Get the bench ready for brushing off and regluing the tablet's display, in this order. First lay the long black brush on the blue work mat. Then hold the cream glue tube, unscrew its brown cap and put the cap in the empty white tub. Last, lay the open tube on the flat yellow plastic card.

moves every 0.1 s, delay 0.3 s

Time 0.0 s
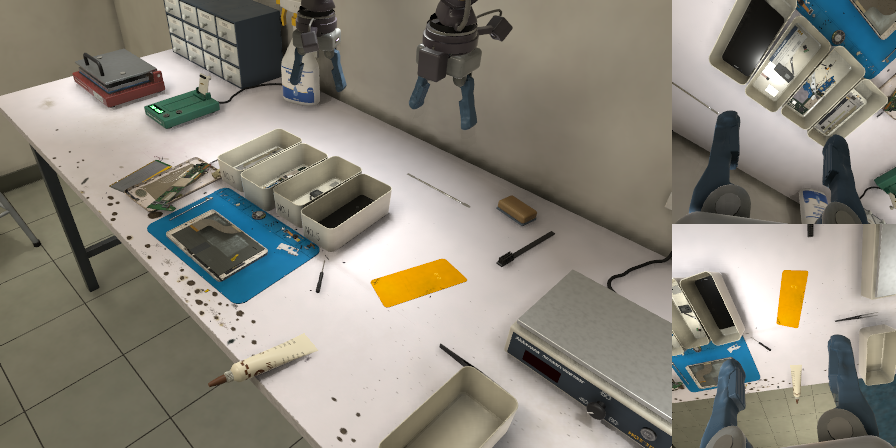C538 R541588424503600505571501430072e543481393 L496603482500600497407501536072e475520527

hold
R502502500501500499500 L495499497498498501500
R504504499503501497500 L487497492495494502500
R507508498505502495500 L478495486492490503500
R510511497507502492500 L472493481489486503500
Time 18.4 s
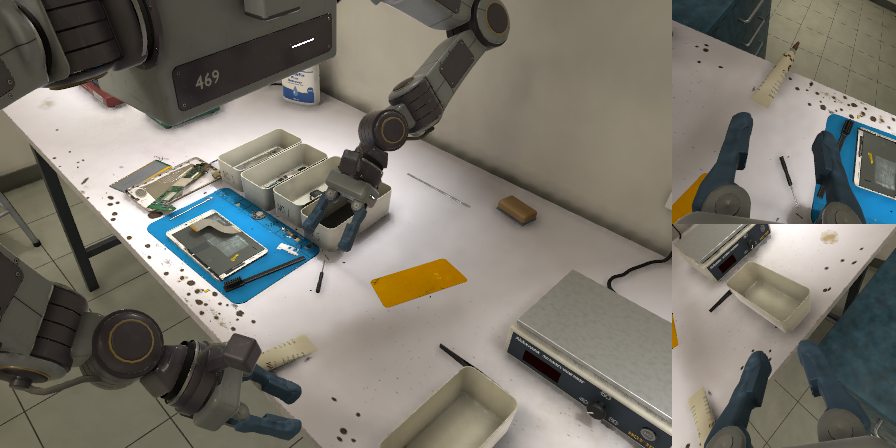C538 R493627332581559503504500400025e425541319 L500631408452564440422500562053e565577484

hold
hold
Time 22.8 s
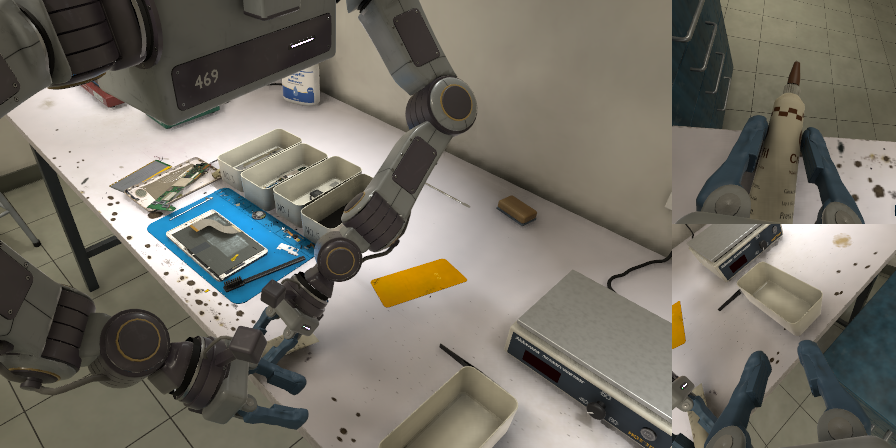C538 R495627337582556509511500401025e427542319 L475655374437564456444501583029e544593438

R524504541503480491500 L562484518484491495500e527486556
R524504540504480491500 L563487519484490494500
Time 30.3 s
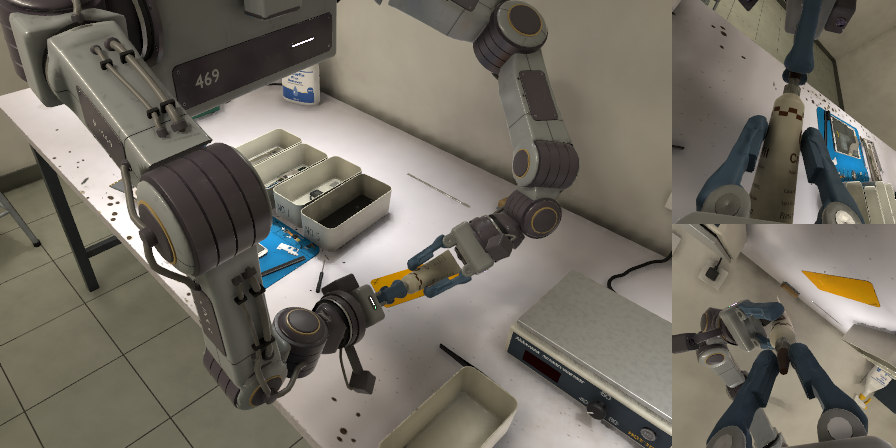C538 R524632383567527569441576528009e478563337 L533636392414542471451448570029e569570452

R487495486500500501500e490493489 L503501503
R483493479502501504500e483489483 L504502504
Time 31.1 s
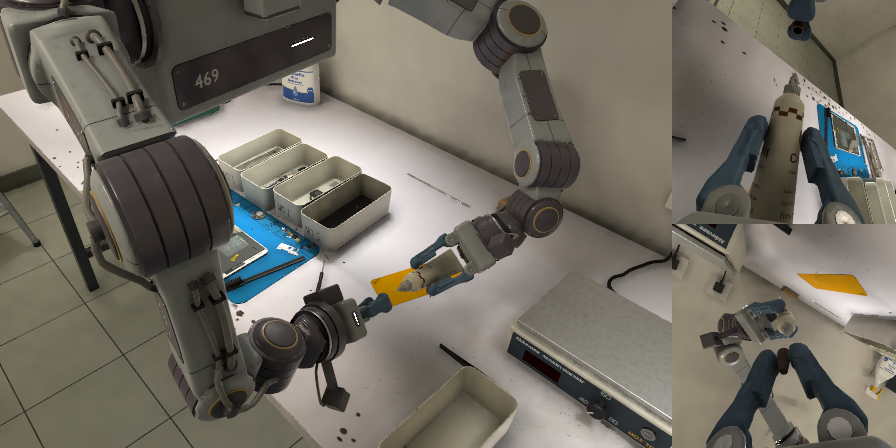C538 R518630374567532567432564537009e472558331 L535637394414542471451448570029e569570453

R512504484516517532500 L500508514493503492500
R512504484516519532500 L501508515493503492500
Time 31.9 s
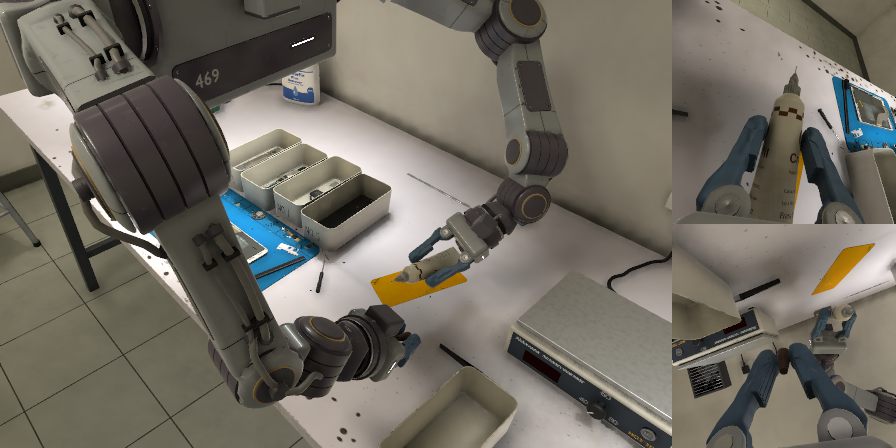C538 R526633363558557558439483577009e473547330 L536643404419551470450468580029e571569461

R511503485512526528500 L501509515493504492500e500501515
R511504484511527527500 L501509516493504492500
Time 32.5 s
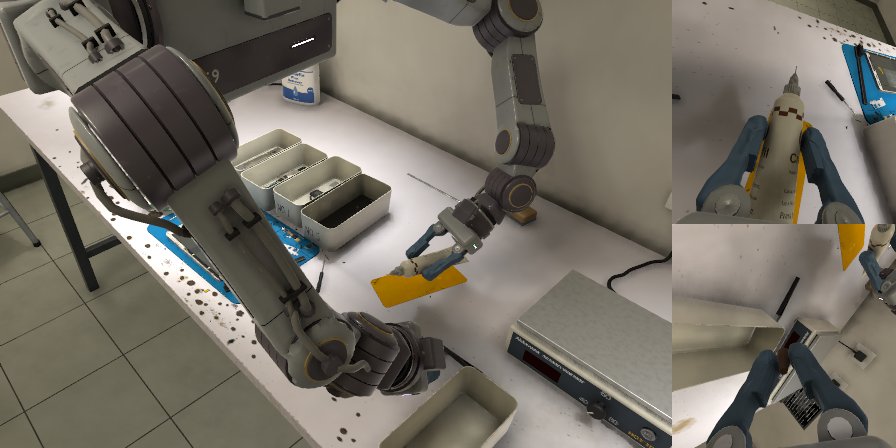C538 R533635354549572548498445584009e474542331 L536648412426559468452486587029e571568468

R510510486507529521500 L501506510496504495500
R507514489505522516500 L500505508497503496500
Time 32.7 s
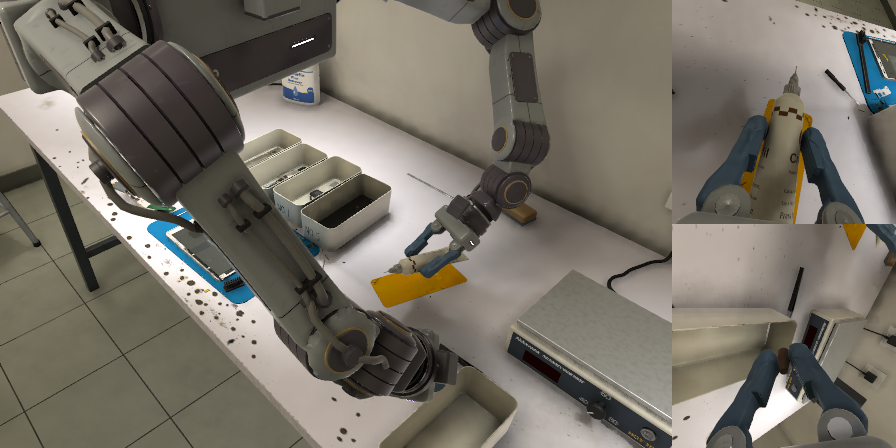C538 R535635351545577545522442578009e475542331 L536650415427561468454492588029e571568470

R505517493503515510500 L500504507498502497500
R502514497 L500502504499501498500
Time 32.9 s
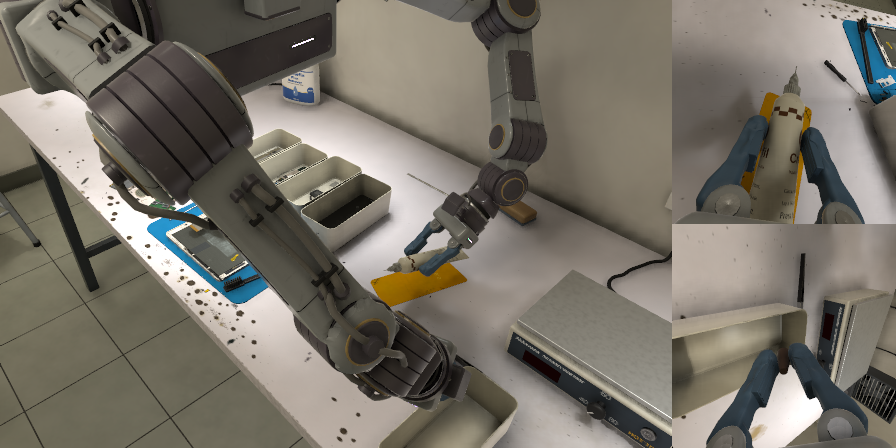C538 R537637349542581540544443569009e476542332 L537651417429563468456496590029e572568472

R501507499501503502500
hold
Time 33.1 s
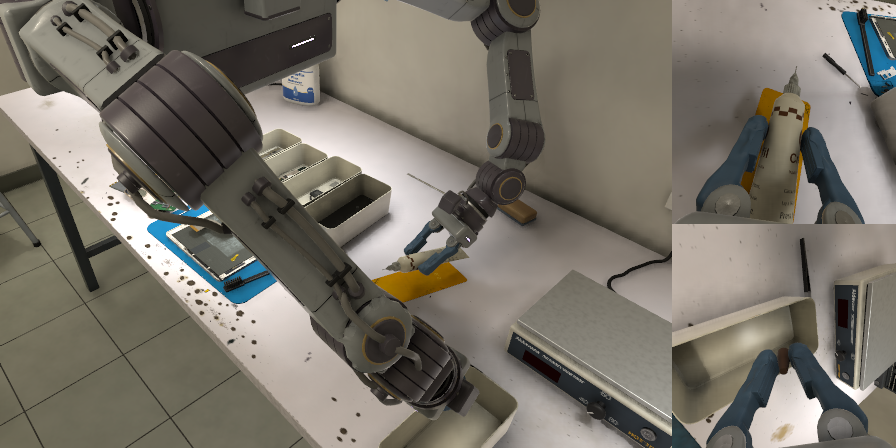C538 R538639347539584538559446560009e478544333 L537652418430564468458498591029e572568473

R500500500500500500500
R500500500
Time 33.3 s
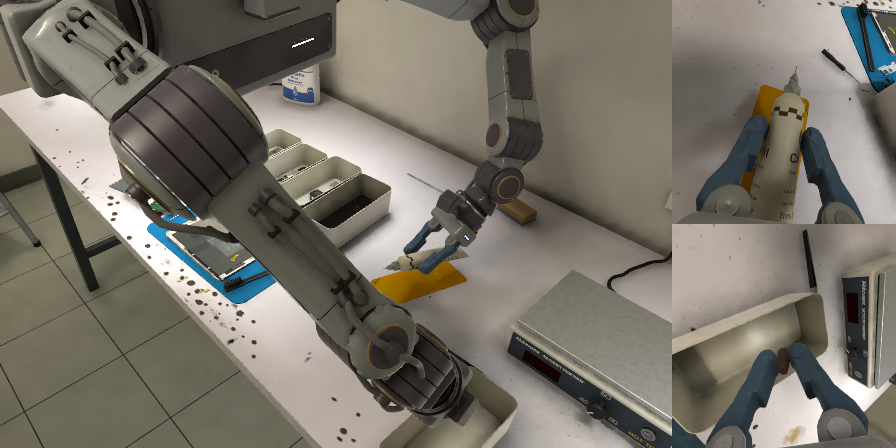C538 R538642346538585537562447557009e478547334 L537652419431565468458499591029e572567473

hold
R500502500
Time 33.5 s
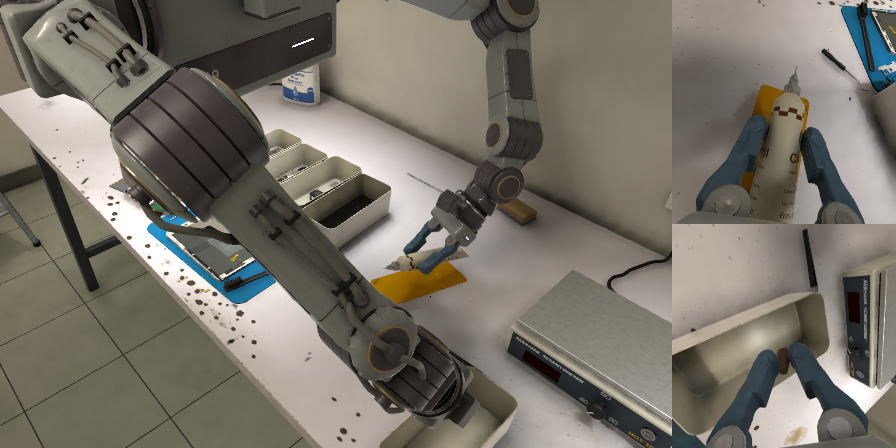C538 R539642346538585537563447557009e479548334 L537652419431565468458500591029e572567473

R500513500
R499526501
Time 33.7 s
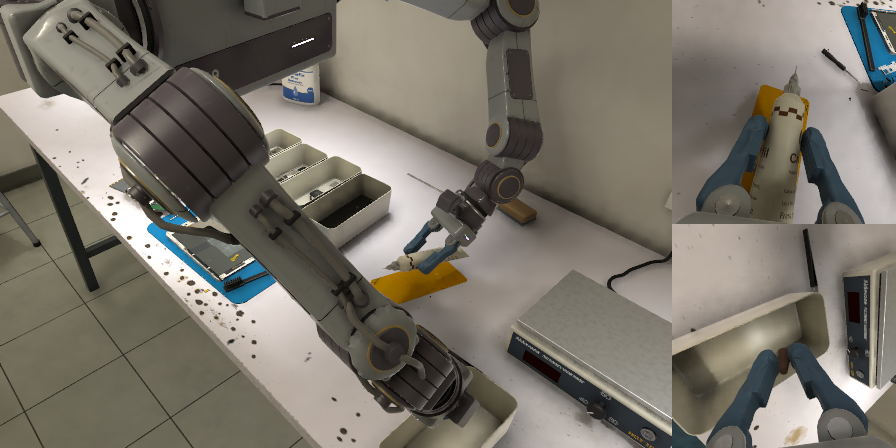C538 R538642346538585537563447557009e479548334 L537652419431565468458499591029e572567473

R498535501500501500500
R498537500
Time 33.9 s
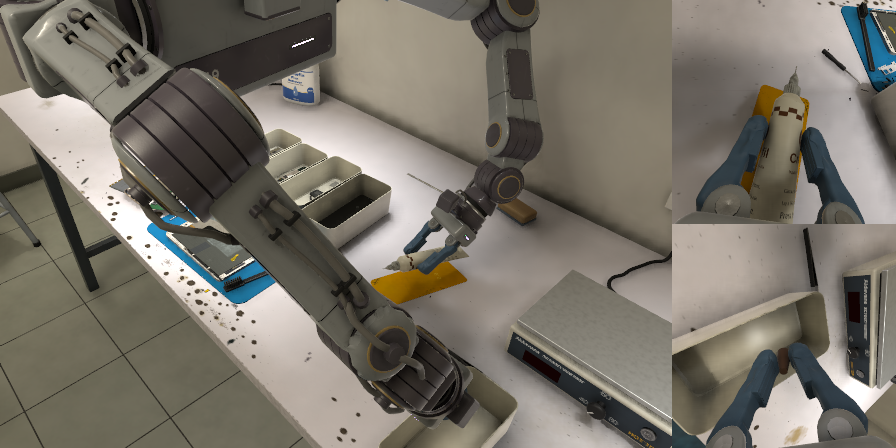C538 R539643346538585537563447557009e479548334 L537652419431565468458500591029e572567473

R498533500
R499527500
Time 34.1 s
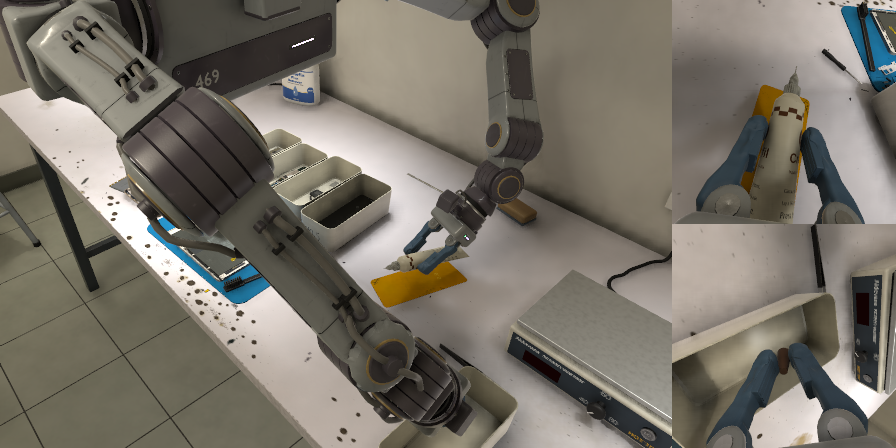C538 R538648346538585537562447557009e479551335 L537652419431565468458499591029e572567473

R500516500
hold
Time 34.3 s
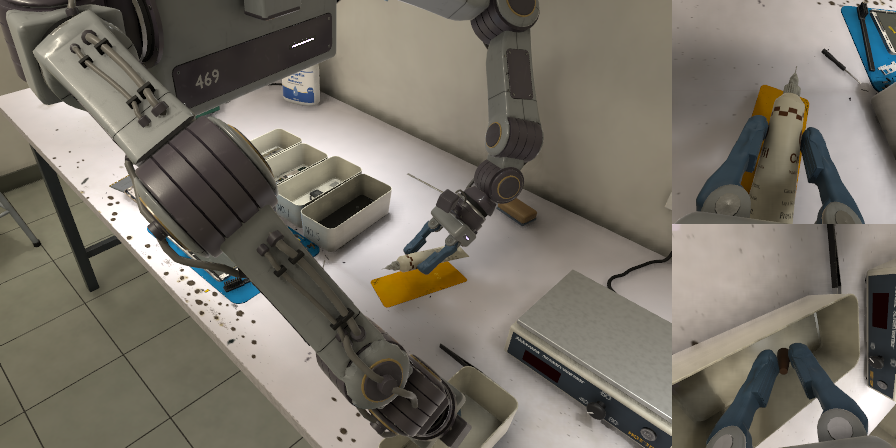C538 R538654346538585537563447557009e479558337 L537652419431565468458499591029e572567473

R500502500 L500500500
hold
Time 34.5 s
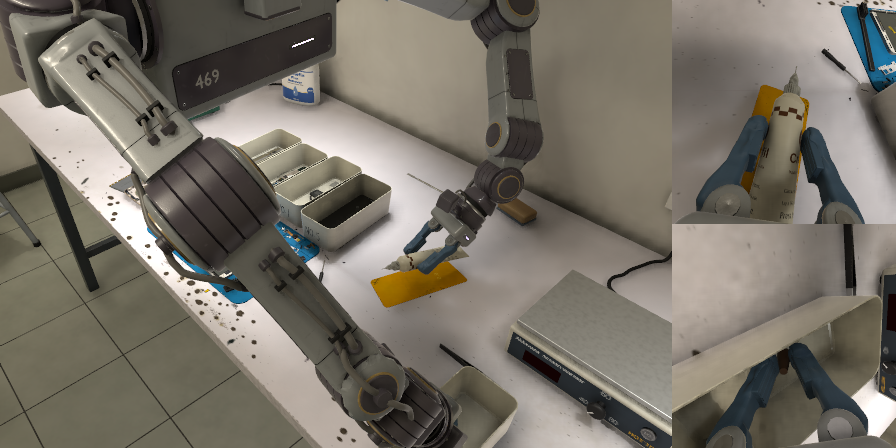C538 R538659347538585537563447557009e479563338 L537652419431565468458499591029e572567473

hold
hold
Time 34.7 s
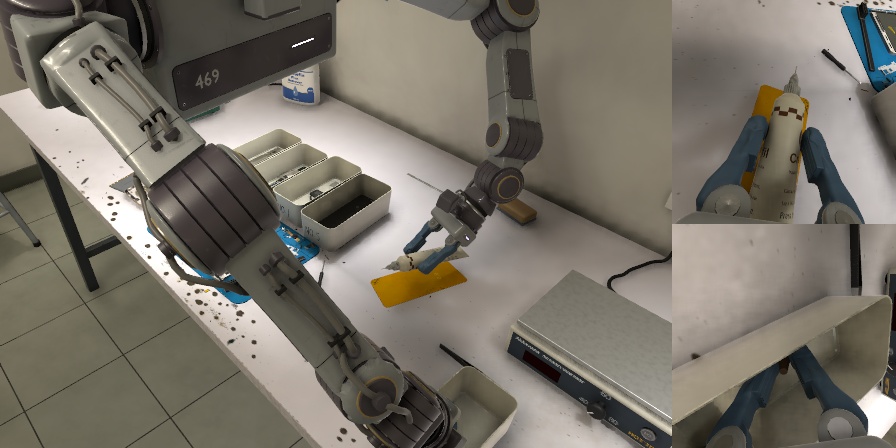C538 R538660346539585537563447557009e479565339 L537652419431565468458499591029e572567473

R500500500500500500515
R500500500500500500509
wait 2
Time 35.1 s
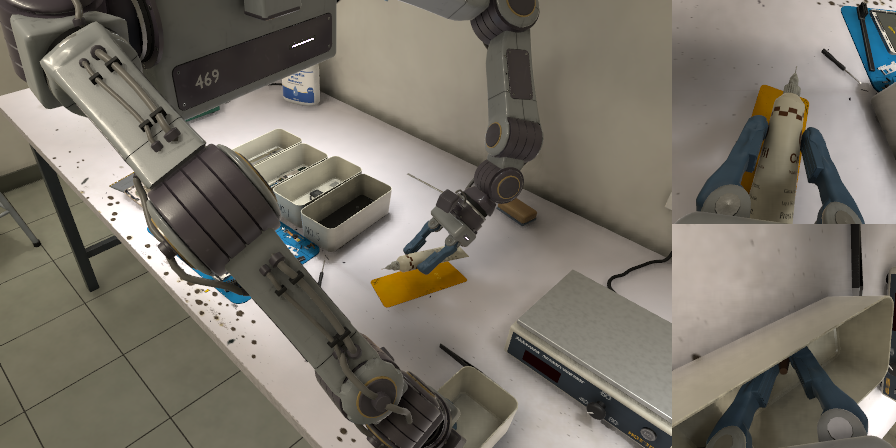C538 R538660347539585537563447557009e479565339 L537652419431565468458499591029e572567473

R500498500
R500488500
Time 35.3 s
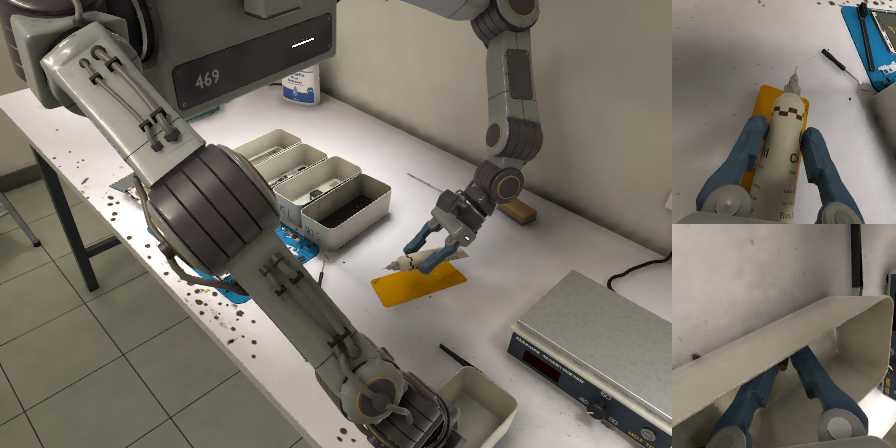C538 R538660347539585537563447557014e479565339 L537652419431565468458499591029e572567473

R499475499500500500505
R499460498501500498500
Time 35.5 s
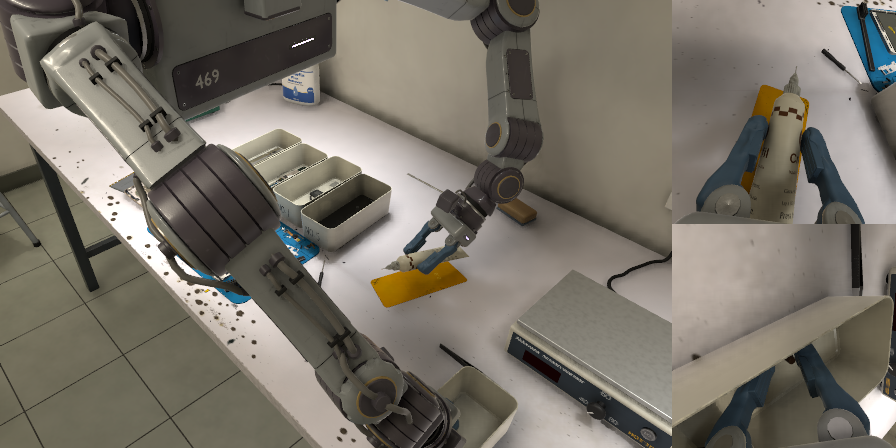C538 R538660347539585537563447557018e479565339 L537652419431565468458499591029e572567473

R498450497503500497515
R497447497505500495500
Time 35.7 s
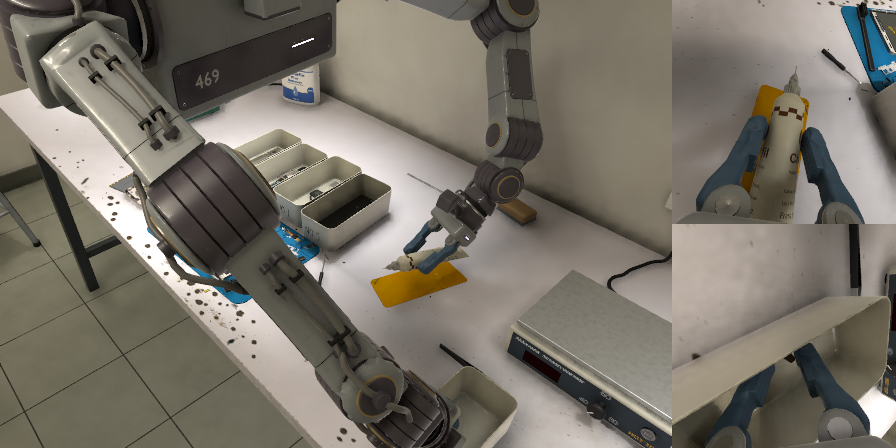C538 R538659347539585537563447557018e479564339 L537652419431565468458499591029e572567473

R496450497506499494510
R496460497507499494500
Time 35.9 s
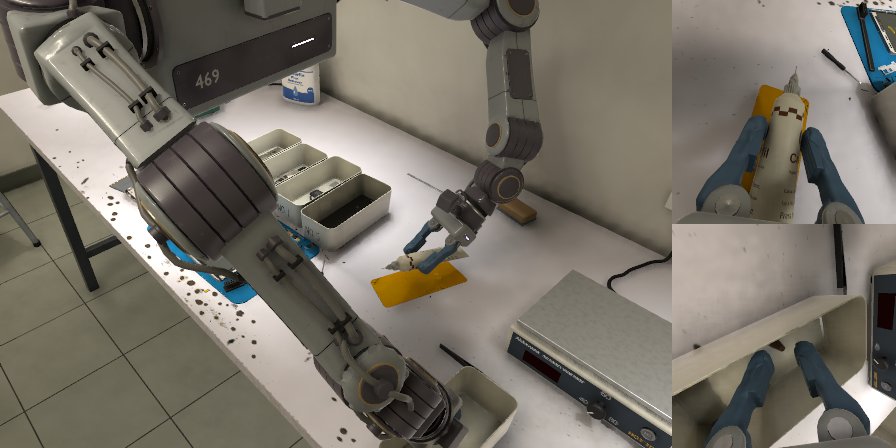C538 R538650346540584537562446556025e478553334 L537652419431564468458500591029e572567473

R496470497506499495500
R498483498504500497500
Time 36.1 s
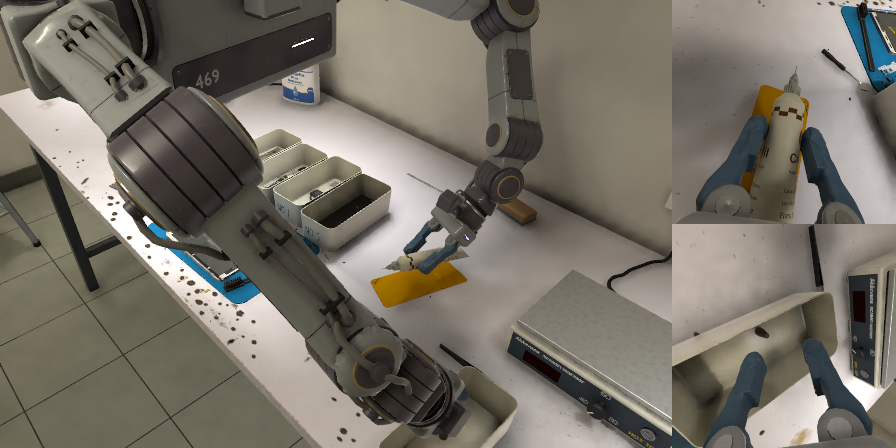C538 R537643346542583538561444555033e477549333 L537652419431564468458500591029e572567473

hold
hold
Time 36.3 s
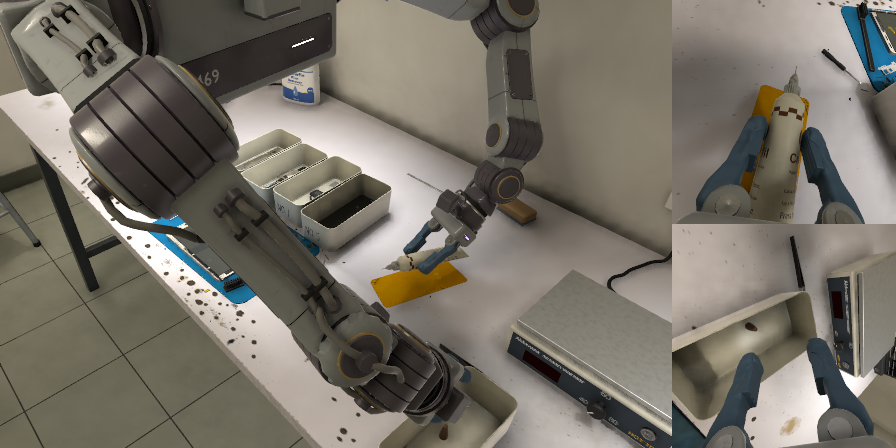C538 R536635345545579541559439553039e473543330 L537652419431564468458499591029e572567473

hold
hold
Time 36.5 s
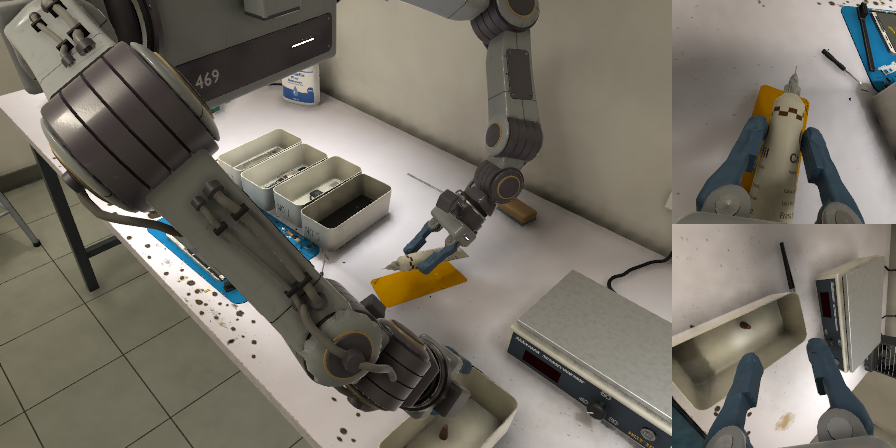C538 R536631344546577543557437552039e471541329 L537652419431565468458500591029e572567473

L500510500499500500500
L500519500
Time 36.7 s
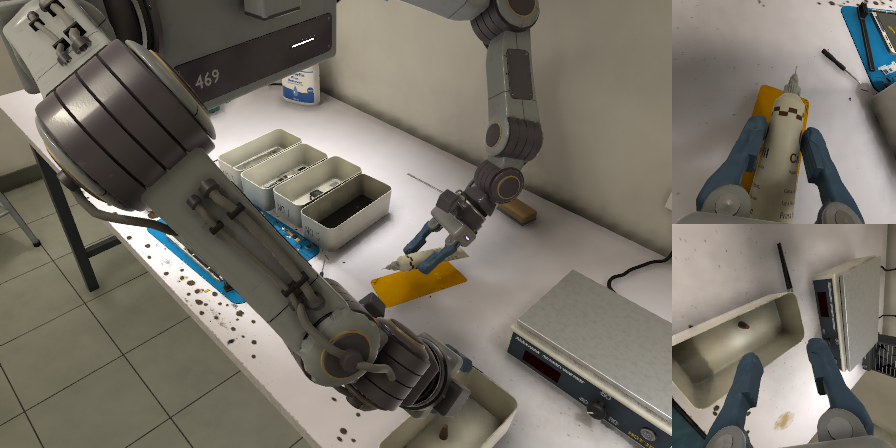C538 R536631345547577544557436551039e471541329 L537652419431565468458499591029e572567473

L499524499
L499521499
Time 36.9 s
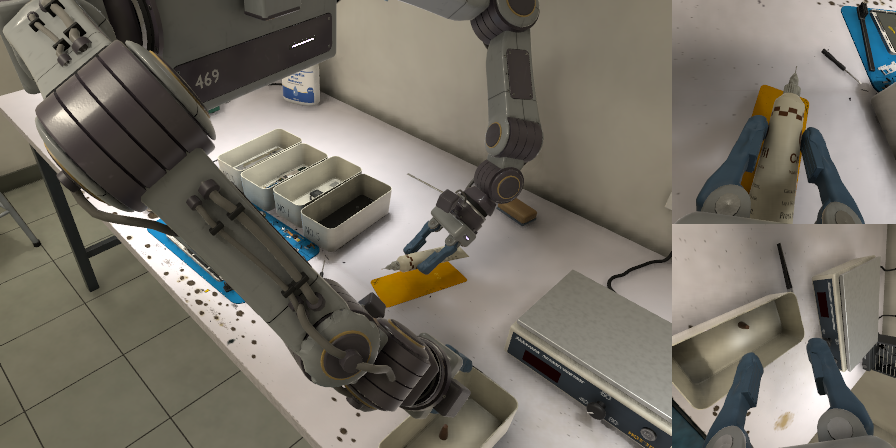C538 R536631345547577544557436551039e471541329 L537653419430564468458500591029e571568473

L500513500
hold
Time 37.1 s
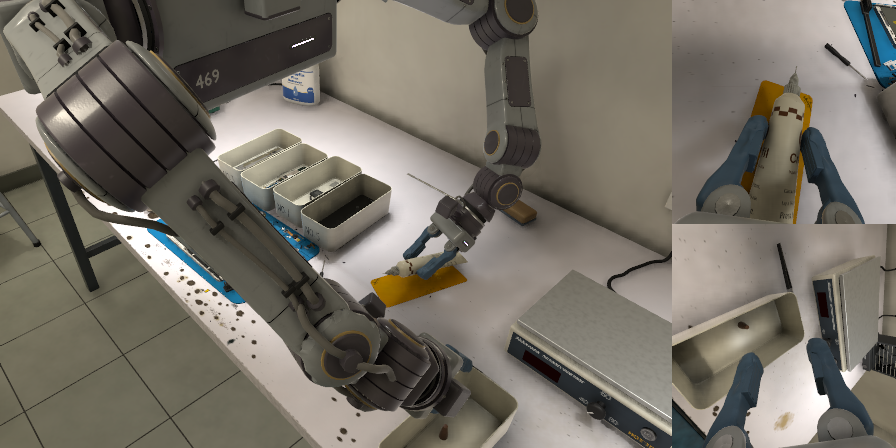C538 R536631345547577544557436551039e471541329 L537656419430564468458500591029e571569472

L501502501
hold
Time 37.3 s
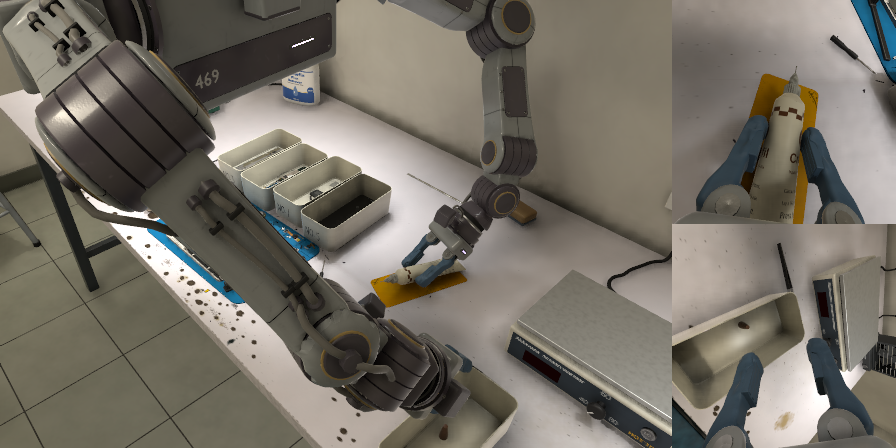C538 R536631344547577544557436551039e471541329 L536660419430564468458500591029e570572470

hold
hold
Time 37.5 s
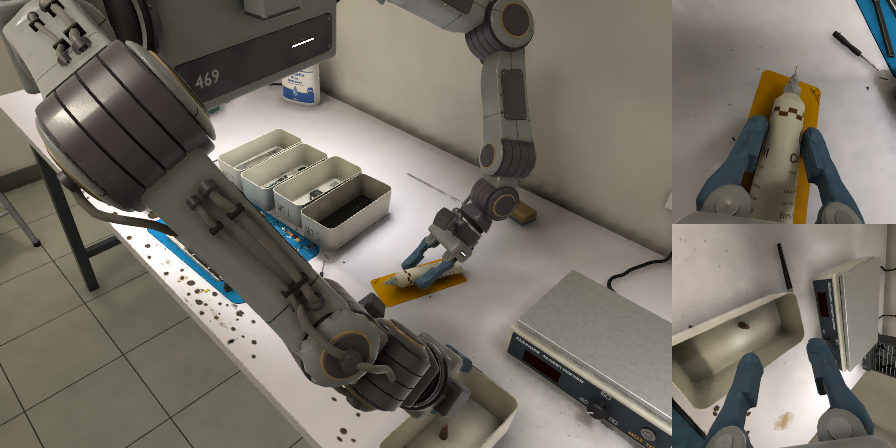C538 R536631344547577544557436551039e471541329 L537661419431564468458500591029e569573469

L500500500500500500516
hold
hold
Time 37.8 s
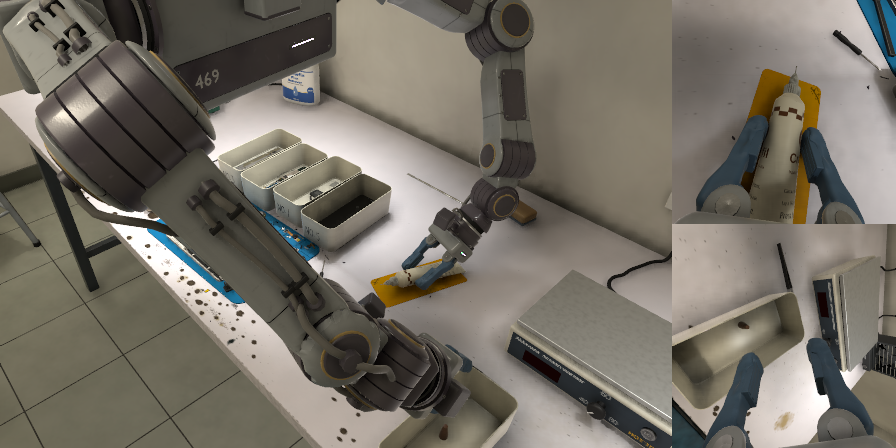C538 R536631344547577544557436551039e471541329 L537661419431564468458500591029e569573469

hold
hold
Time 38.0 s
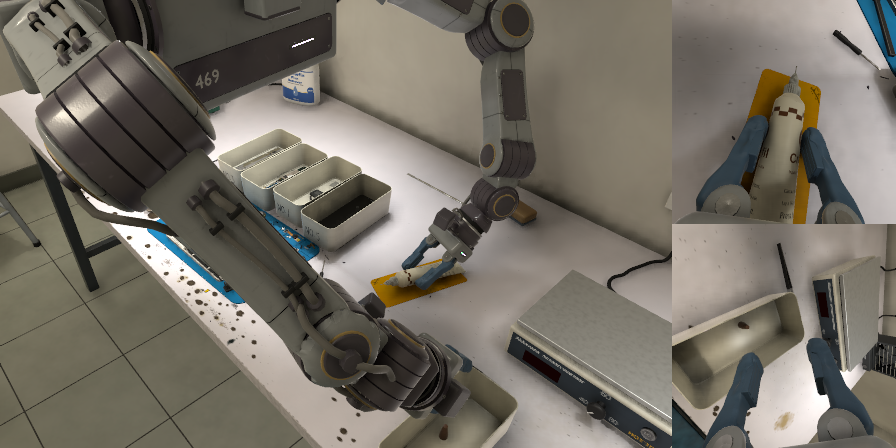C538 R536631344547577544557436551039e471541329 L537661419431564468458500591030e569573469

hold
L500498500
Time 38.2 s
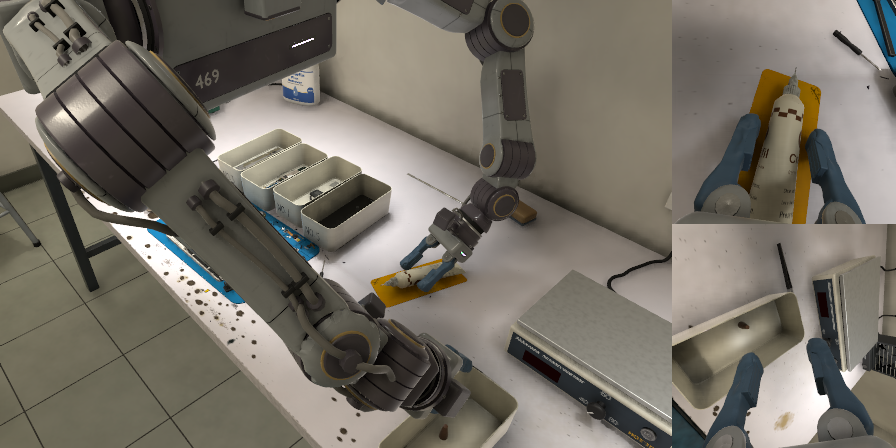C538 R536631344547577544557436551039e471541329 L537661419431564468458500591045e569573469

L500487500
L501474500500500500504
L504460501
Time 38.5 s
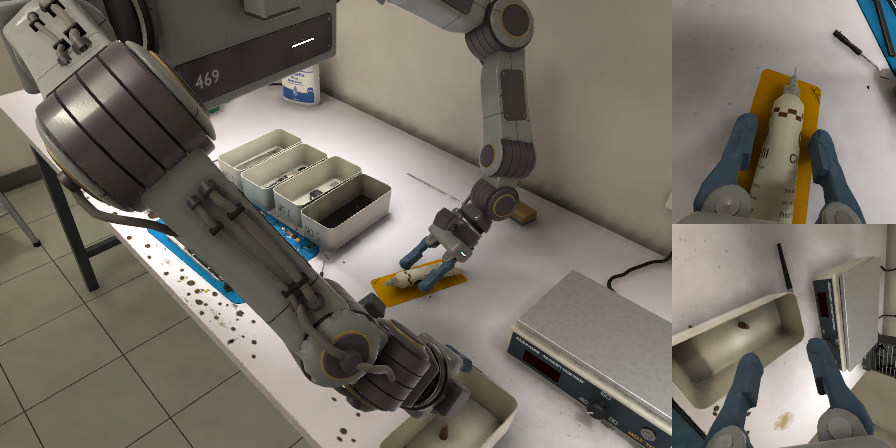C538 R536631344547577544557436551039e471541329 L537661419431564468458500591045e569573469

L506451503500500501512
L509449504
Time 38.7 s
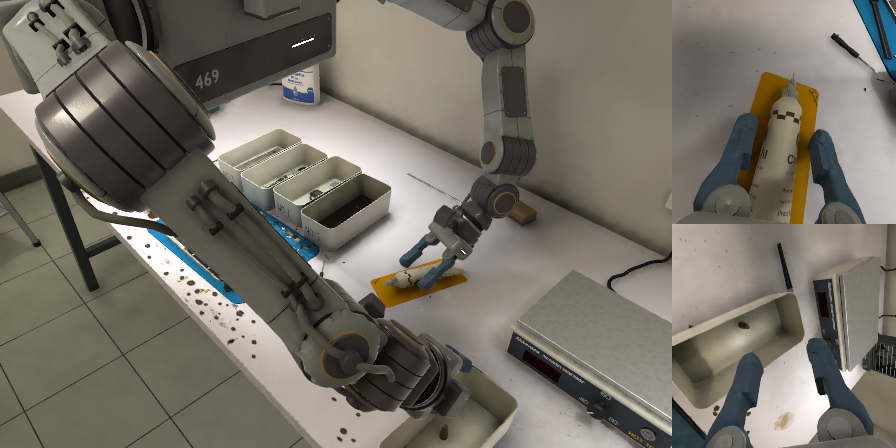C538 R536631344547577544557436551039e471541329 L537657419431564468458501591045e571570471

L511452505500500501507
L512461505
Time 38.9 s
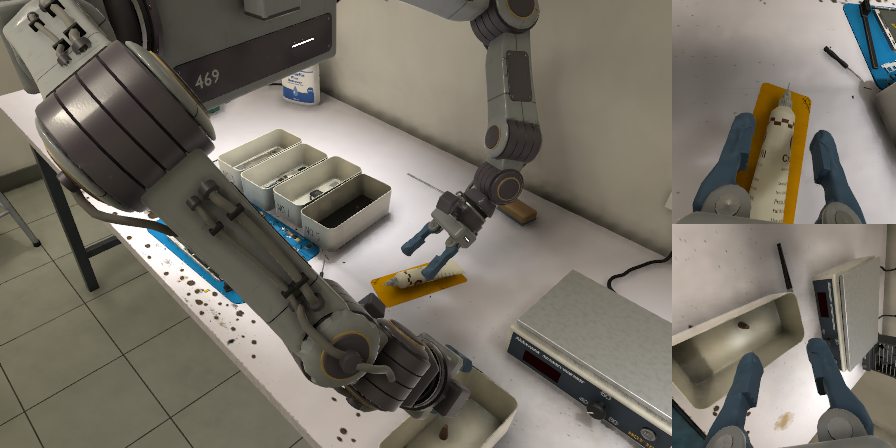C538 R536631344547577544557436551039e471541329 L537651419431565467458501591051e571568473

L509471504
L506484503
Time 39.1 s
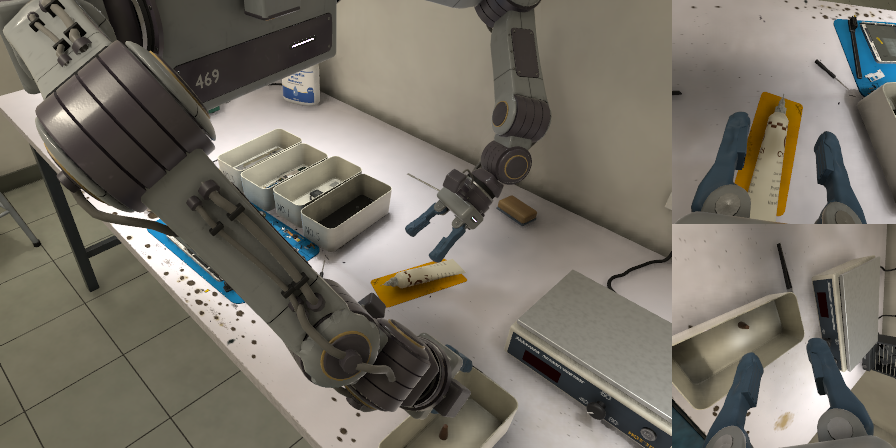C538 R536631345547577544557436551039e471541329 L540640420431565467457501590061e573559480

L502493501
hold
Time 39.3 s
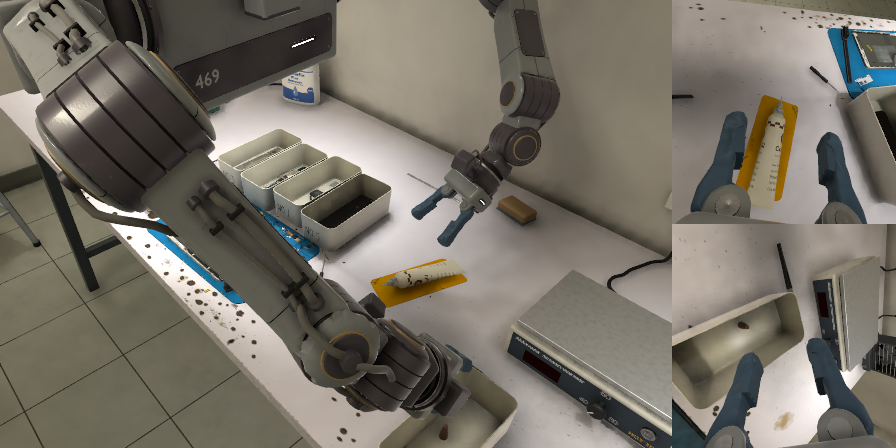C538 R536631345547577544557436551039e471541329 L542634421431565467457500590061e573556482

hold
hold
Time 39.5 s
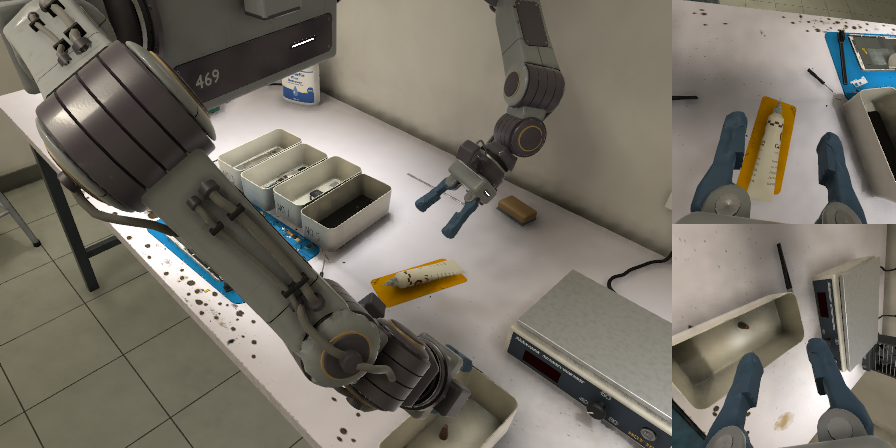C538 R536631345547577544557436551039e471541329 L542632421431564467457500591061e573555483

hold
hold
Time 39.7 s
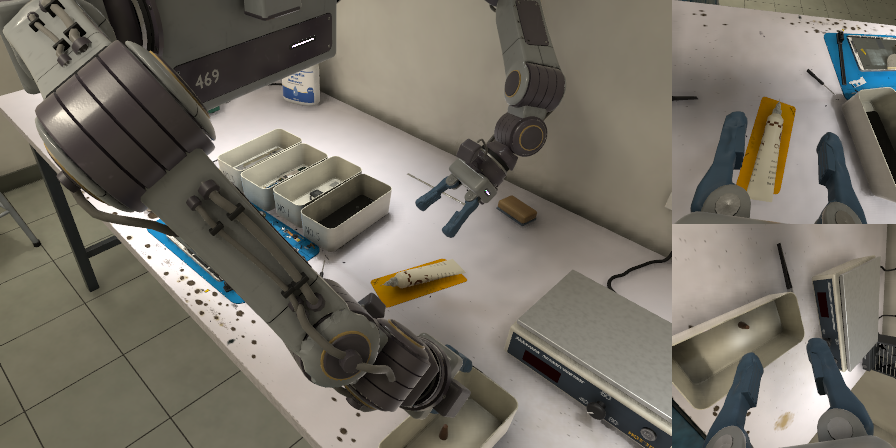C538 R536631344547577544557436551039e471541329 L542632421431564467458500591061e573555483

hold
hold
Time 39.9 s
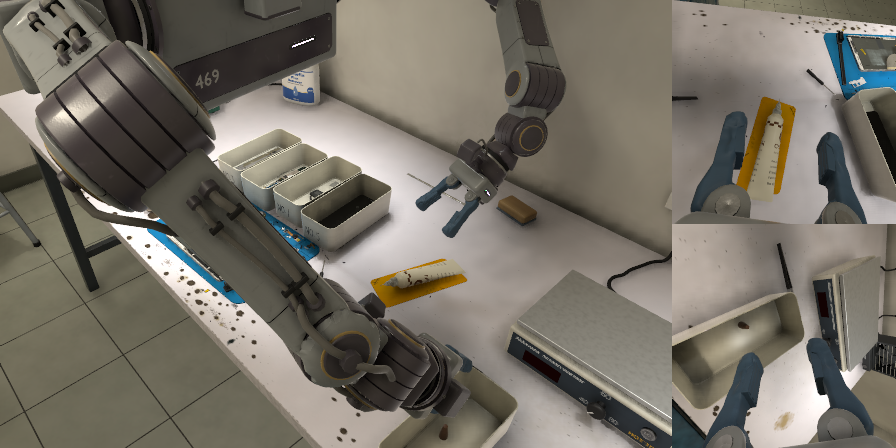C538 R536631344547577544557436551039e471541329 L542632421430564467458500591061e573555483

hold
hold
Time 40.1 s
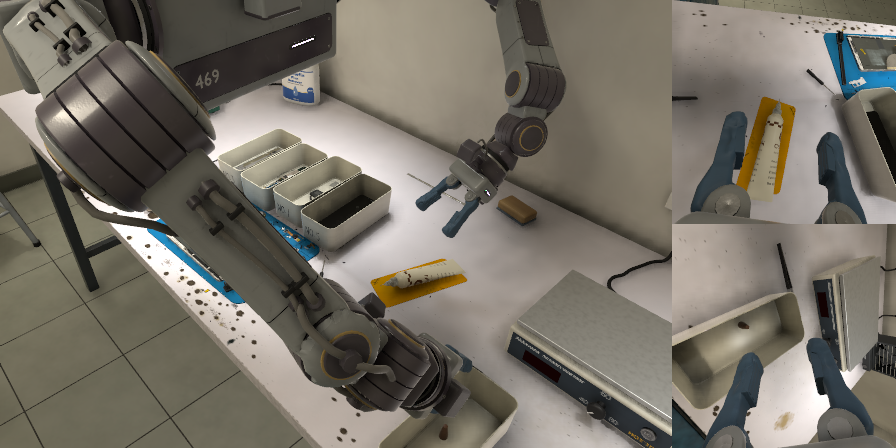C538 R536631344547577544557436551039e471541329 L542632421430564467458500591061e573555483

hold
hold
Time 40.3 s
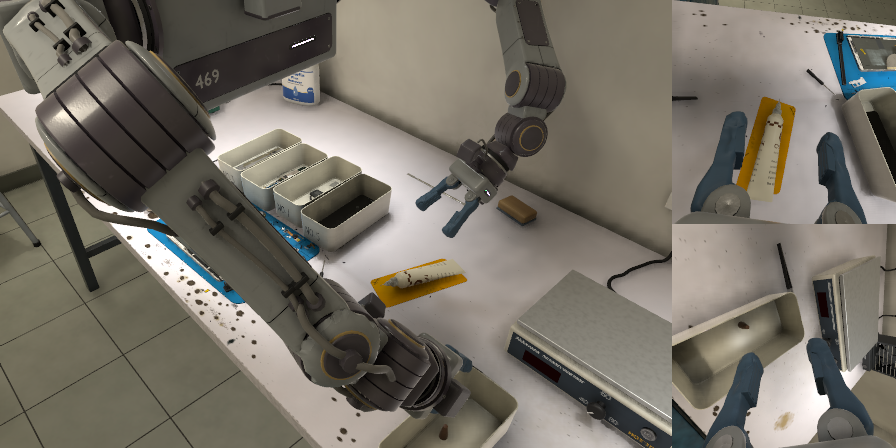C538 R536631344547577544557436551039e471541329 L542632421430564467458500591061e573555483

done
